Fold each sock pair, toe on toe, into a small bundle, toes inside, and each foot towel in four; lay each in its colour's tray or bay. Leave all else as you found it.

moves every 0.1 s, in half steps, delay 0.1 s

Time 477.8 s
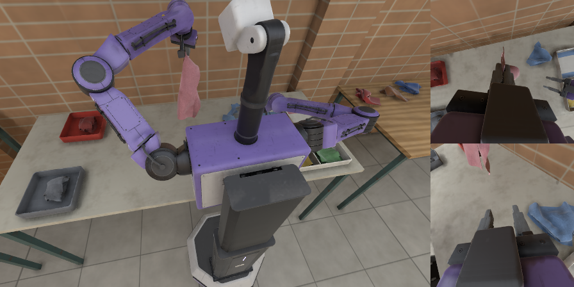C550 R531675452420554525530500595044e649636398 L471606468497581559597517482007e420581373

L512496504500536500500
L512496504500538500500
L516496502502538499500
L519496503502538499500
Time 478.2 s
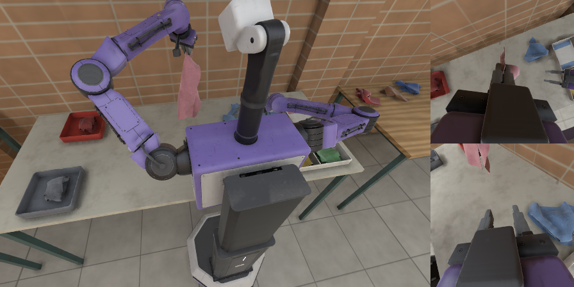C550 R531675452420554525530500595044e649636398 L473606469507581558592517464007e418584374

L521496504500538500500
L521496504500538500500
L523494503499538498500e497524523
L525494503499538498500e498524527
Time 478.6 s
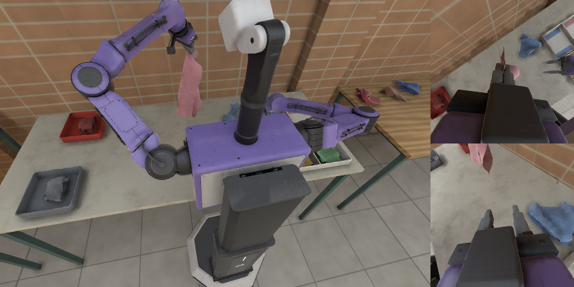C550 R531675452420554525530500595044e649636398 L476605470520581555581517444007e416587376

L523492503500538500500
L526492505500538500500
L525492503500540500500
L525492503500538500500
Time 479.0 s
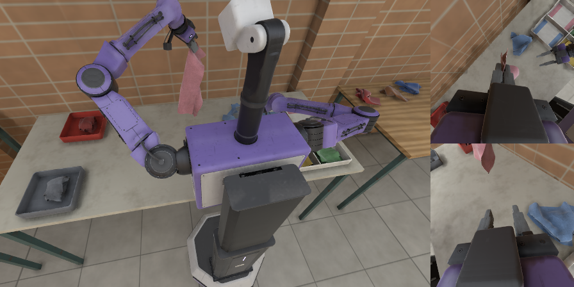C550 R531675452420554525530500595044e649636398 L480604470533581549566517427006e416591381

L522492502502538499500
L522494502502538499500
L520496502500538500500
L520496502500538500500
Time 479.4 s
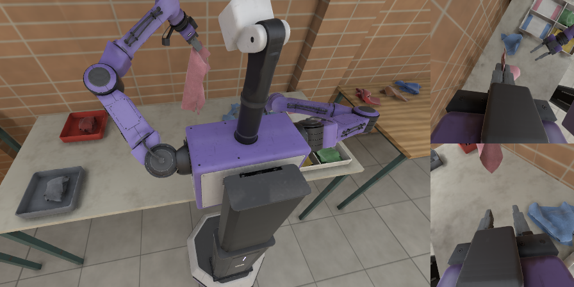C550 R531675452420554525530500595044e649636398 L485603471543581540548517414006e419593385

L518496501500538500500
L516494502500538500500e526516531
L513496501500538500500
L512496502500538500500
